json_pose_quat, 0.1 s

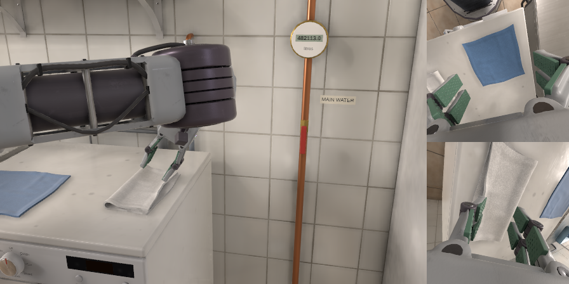R 663 -314 924, 0 51 -86, -3 86 51, 50. L 539 93 1115, 0 0 -100, 0 100 0, 112. Camera -246 -675 1321, 92 22 -33, 23 -97 -1
{"right": {"position": [0.663, -0.314, 0.924], "rotation": [0.002, -0.013, 0.964, 0.264], "gripper": 0.050}, "left": {"position": [0.539, 0.093, 1.115], "rotation": [0.001, 0.000, -1.000, -0.001], "gripper": 0.112}}

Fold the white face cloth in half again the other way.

{"right": {"position": [0.652, -0.310, 0.930], "rotation": [0.003, -0.082, 0.969, 0.235]}, "left": {"rotation": [0.001, 0.000, -1.000, 0.000]}}
